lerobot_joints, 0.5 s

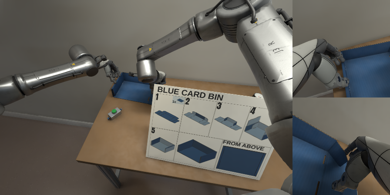R joints 102 35 -116 87 -112 71 -62, 672 -154 886, 3 -11 -99, 79 -61 9, 50, tips 11 6 134, 16 98 135, 7 47 80, -11 44 71. L joints 68 44 -70 89 66 -46 59, 754 66 921, -15 -38 -91, -97 23 7, 45, tips 14 -20 134, 25 -81 136, 7 -81 135, -11 -81 131. Torso joints 708. Base. Head -9 47. Camera 134 -12 1407, 67 -10 -73, -15 -99 0
{"right_j1.pos": 101.5, "right_j2.pos": 35.1, "right_j3.pos": -116.0, "right_j4.pos": 87.5, "right_j5.pos": -112.4, "right_j6.pos": 70.8, "right_j7.pos": -61.7, "right_grip.pos": 49, "right_thumb_x.pos": 11.2, "right_thumb_y.pos": 5.7, "right_thumb_z.pos": 134.1, "right_index_x.pos": 16.0, "right_index_y.pos": 98.0, "right_index_z.pos": 135.1, "right_middle_x.pos": 6.7, "right_middle_y.pos": 46.7, "right_middle_z.pos": 79.7, "right_ring_x.pos": -10.8, "right_ring_y.pos": 43.6, "right_ring_z.pos": 71.1, "left_j1.pos": 68.1, "left_j2.pos": 44.0, "left_j3.pos": -70.3, "left_j4.pos": 89.3, "left_j5.pos": 66.5, "left_j6.pos": -45.8, "left_j7.pos": 59.1, "left_grip.pos": 43, "left_thumb_x.pos": 13.6, "left_thumb_y.pos": -20.2, "left_thumb_z.pos": 134.1, "left_index_x.pos": 25.1, "left_index_y.pos": -81.1, "left_index_z.pos": 135.6, "left_middle_x.pos": 6.7, "left_middle_y.pos": -81.0, "left_middle_z.pos": 135.2, "left_ring_x.pos": -11.0, "left_ring_y.pos": -81.4, "left_ring_z.pos": 131.4, "t1.pos": 708.3, "forward.pos": 0.0, "left.pos": 0.0, "turn_left.pos": 0.0, "pan.pos": -8.6, "tilt.pos": 47.0}

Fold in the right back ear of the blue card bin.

{"right_j1.pos": 100.7, "right_j2.pos": 30.4, "right_j3.pos": -113.0, "right_j4.pos": 89.3, "right_j5.pos": -120.7, "right_j6.pos": 70.5, "right_j7.pos": -45.4, "right_grip.pos": 47, "right_thumb_x.pos": 11.1, "right_thumb_y.pos": 5.7, "right_thumb_z.pos": 134.0, "right_index_x.pos": 16.8, "right_index_y.pos": 94.8, "right_index_z.pos": 136.1, "right_middle_x.pos": 6.6, "right_middle_y.pos": 46.7, "right_middle_z.pos": 79.8, "right_ring_x.pos": -10.8, "right_ring_y.pos": 43.5, "right_ring_z.pos": 70.5, "left_j1.pos": 67.8, "left_j2.pos": 43.6, "left_j3.pos": -70.6, "left_j4.pos": 88.8, "left_j5.pos": 66.5, "left_j6.pos": -45.7, "left_j7.pos": 58.7, "left_grip.pos": 45, "left_thumb_x.pos": 13.6, "left_thumb_y.pos": -19.6, "left_thumb_z.pos": 134.3, "left_index_x.pos": 25.3, "left_index_y.pos": -84.4, "left_index_z.pos": 136.2, "left_middle_x.pos": 6.6, "left_middle_y.pos": -80.9, "left_middle_z.pos": 135.3, "left_ring_x.pos": -11.0, "left_ring_y.pos": -80.8, "left_ring_z.pos": 131.4, "t1.pos": 707.8, "forward.pos": 0.0, "left.pos": 0.1, "turn_left.pos": 0.0, "pan.pos": -8.6, "tilt.pos": 47.0}
